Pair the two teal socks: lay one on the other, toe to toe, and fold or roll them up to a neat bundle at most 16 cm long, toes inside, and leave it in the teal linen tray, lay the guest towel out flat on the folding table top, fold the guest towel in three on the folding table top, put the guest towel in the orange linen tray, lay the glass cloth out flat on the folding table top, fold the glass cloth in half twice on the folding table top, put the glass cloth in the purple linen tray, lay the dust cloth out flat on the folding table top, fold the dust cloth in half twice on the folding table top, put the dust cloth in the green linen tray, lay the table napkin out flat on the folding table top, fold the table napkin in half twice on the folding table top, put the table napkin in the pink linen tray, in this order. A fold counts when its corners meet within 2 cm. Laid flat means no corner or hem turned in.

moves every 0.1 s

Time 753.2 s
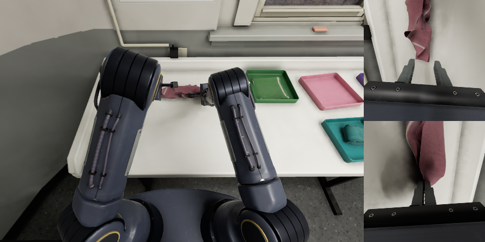C556 R527685423489567573491426566002e529584332 L472658401506582557492557418040e476557310 E500556

R500497498502500500497
R500494496504500501500
R501491495508500502500
R502488495513500502500
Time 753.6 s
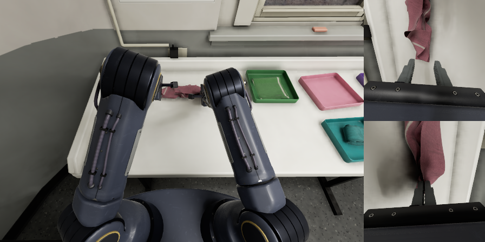C556 R527683422488562577492422562002e525584330 L472658401506582557492557418040e476557310 E500556

R502487495516500502500
R502486495517500502500
R503488496515500502500
R502490496513500502500
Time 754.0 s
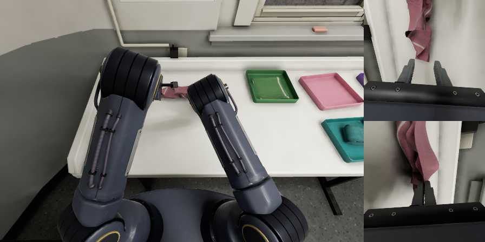C556 R528678421486544589494410543002e516588328 L472658401506582557492557418040e477557310 E500556

R501494497509500501500
R500497498505500500500
R500498500
hold
